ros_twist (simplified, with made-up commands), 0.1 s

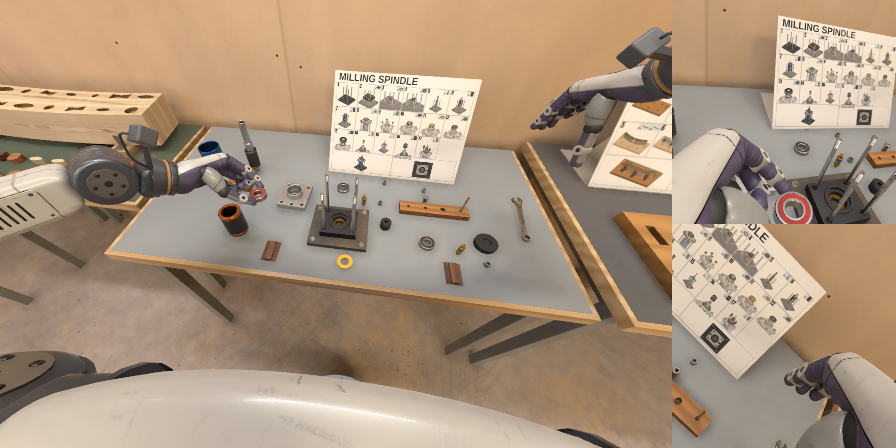R 570 -346 293, 0 0 -100, 99 17 0, 96, tips 15 -12 123, 21 106 124, 4 106 125, -13 107 122, -28 104 102. L 453 224 200, 1 -75 -66, -100 -1 1, 21, tips 16 -24 124, 15 -69 126, 5 -51 93, -11 -49 87, -22 -45 78. Camera 124 10 550, 61 8 -79, 13 -99 0

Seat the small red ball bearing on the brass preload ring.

right_twist: {linear: {x: 0.000, y: 0.000, z: 0.000}, angular: {x: 0.00, y: 0.00, z: 0.00}}
right_gripper: {position: 0.096}
right_thumb: {thumb_x: 0.000, thumb_y: 0.000, thumb_z: 0.000}
right_index: {index_x: 0.000, index_y: 0.000, index_z: 0.000}
right_middle: {middle_x: 0.000, middle_y: 0.000, middle_z: 0.000}
right_ring: {ring_x: 0.000, ring_y: 0.000, ring_z: 0.000}
right_little: {little_x: 0.000, little_y: 0.000, little_z: 0.000}
left_twist: {linear: {x: 0.061, y: -0.112, z: 0.049}, angular: {x: -0.09, y: -0.05, z: -0.69}}
left_gripper: {position: 0.006}
left_thumb: {thumb_x: 0.000, thumb_y: 0.000, thumb_z: 0.000}
left_index: {index_x: 0.000, index_y: 0.000, index_z: 0.000}
left_middle: {middle_x: 0.000, middle_y: 0.000, middle_z: 0.000}
left_ring: {ring_x: 0.000, ring_y: 0.000, ring_z: 0.000}
left_little: {little_x: 0.000, little_y: 0.000, little_z: 0.000}
